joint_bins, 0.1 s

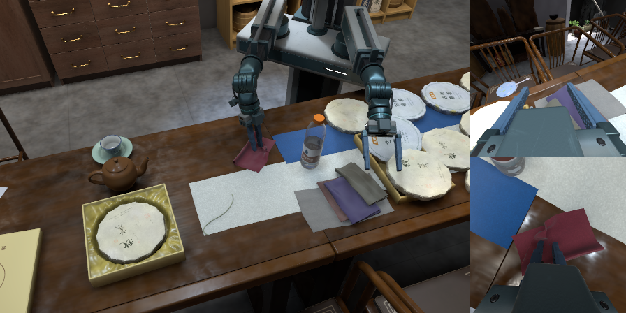R joints -14 71 71 14 -79 -54, 608 23 16, 12 27 -95, 92 -40 0, 18. L joints 24 3 19 0 -26 0, 631 433 140, 82 37 -44, 41 -91 0, 80. Torso joints 515. Camera 1500 399 982, -61 -32 -73, -46 89 0

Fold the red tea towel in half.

128 128 128 128 128 128 63 128 128 128 128 128 128 255 128
